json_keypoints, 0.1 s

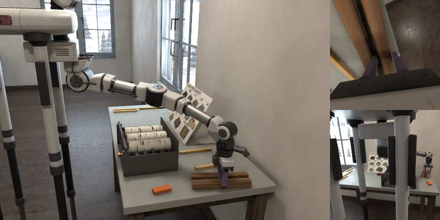R 796 -404 794, 0 0 -100, -15 -99 0, 44. Base. Camera 313 -1269 1424, 24 92 -32, 97 -25 2
{"arm": {"points": [796.5, -403.7, 914.2, 801.2, -372.1, 794.2, 791.5, -435.1, 794.2]}, "base": [0.0, 0.0, 0.000]}

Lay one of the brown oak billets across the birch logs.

{"arm": {"points": [797.2, -403.6, 905.2, 802.2, -372.1, 785.2, 792.4, -435.1, 785.2]}, "base": [0.0, 0.1, 0.000]}
